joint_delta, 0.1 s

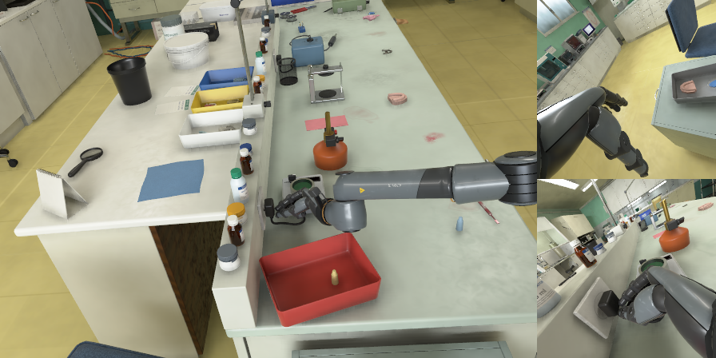R joints 88 42 130 49 4 22 -32, 534 -844 57, 56 -70 -44, -79 -61 -3, 0, tips 15 38 124, 24 53 124, 6 55 125, -13 40 67. L joints 107 45 -68 75 -101 87 -127, 605 -10 260, 0 0 -100, -100 0 0, 96, tips 17 13 122, 29 -106 123, 6 -107 125, -18 -107 121. Torso joints 399. Camera 1103 -118 792, -50 -66 -56, -73 67 -14

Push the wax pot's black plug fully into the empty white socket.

R476516499452514520499501t506503499i501508502m500500500r500500500 L501493498492499500498500
